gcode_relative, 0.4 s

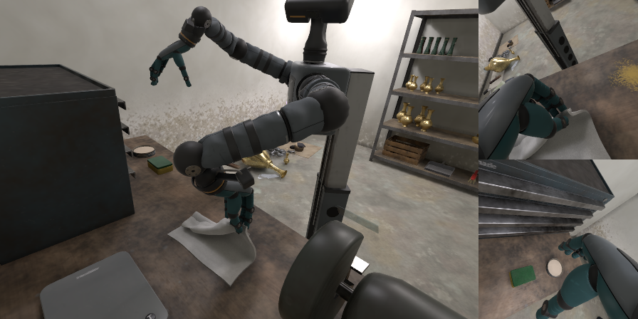R 523 41 336, 0 0 -100, 100 0 0, 96, tips 15 -12 123, 21 106 124, 4 106 125, -13 107 122, -28 104 102. L 258 449 93, -13 9 -99, 54 84 0, 4, tips 16 -37 125, 22 -56 126, 4 -55 126, -13 -49 121, -28 -51 109. Camera 256 919 478, 3 -91 -42, -100 -5 4

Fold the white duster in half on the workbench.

T2 G91 G1 X2.9 Y14.6 Z-15.3 A-0.1 B0.1 C-1.4 S0.0
